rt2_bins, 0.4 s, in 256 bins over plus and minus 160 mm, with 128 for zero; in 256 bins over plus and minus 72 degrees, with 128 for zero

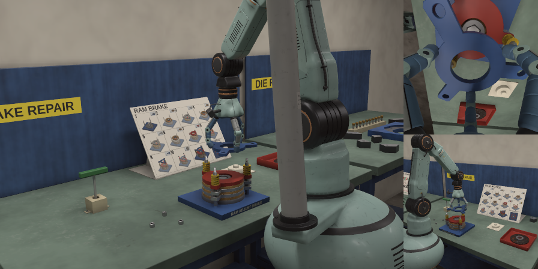R 318 -81 186, 0 -1 -100, 88 -47 0, 97, tips 0 -57 147, 49 28 147, -48 28 146. Base. Camera -452 896 491, 66 -72 -21, -74 -67 -3

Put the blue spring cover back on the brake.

0 132 147 114 129 128 122 107 128 128 128 128 128 128 128 128 128 128 128 128
